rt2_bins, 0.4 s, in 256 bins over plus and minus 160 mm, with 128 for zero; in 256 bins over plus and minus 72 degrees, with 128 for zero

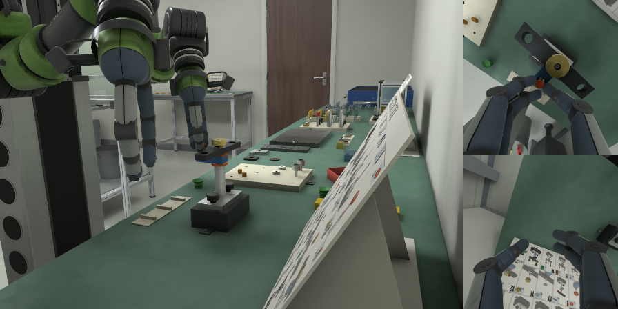R 442 -348 212, 0 0 -100, -50 87 0, 38, tips 0 -28 145, 12 27 147, -12 27 147. L 349 -21 165, 1 13 -99, 50 -86 -11, 5, tips 0 12 146, 12 -16 148, -12 -5 144. Base. Camera 711 -693 313, -39 89 -23, 92 39 -3

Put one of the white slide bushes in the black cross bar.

0 128 128 128 128 128 128 178 128 128 128 128 128 128 128 128 128 127 128 128 128 128 128 201 128 136 128 128 124 127 128 117 130 128 128 128
